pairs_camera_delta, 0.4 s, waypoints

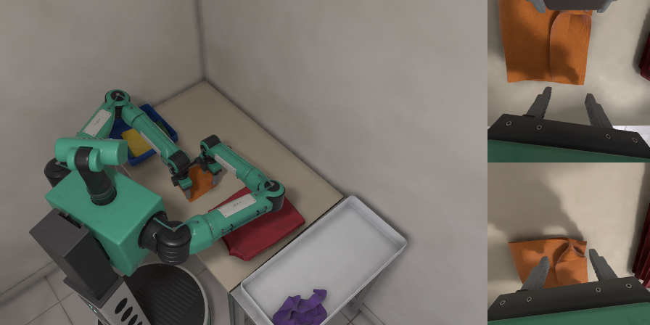R -156 65 1843, -9 67 74, 64 61 -47, 70. L -261 123 1781, 0 61 79, 49 69 -53, 60. Base. Camera 1543, 0 -61 -79

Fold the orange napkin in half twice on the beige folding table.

R: position x=-1 y=+3 z=+5 rotation rx=-0.1 ry=-0.1 rz=+0.0 grip=+5 | L: position x=+0 y=+0 z=+0 rotation rx=+0.0 ry=-0.2 rz=-0.2 | base forward=+0 left=+0 turn_left=+0.0
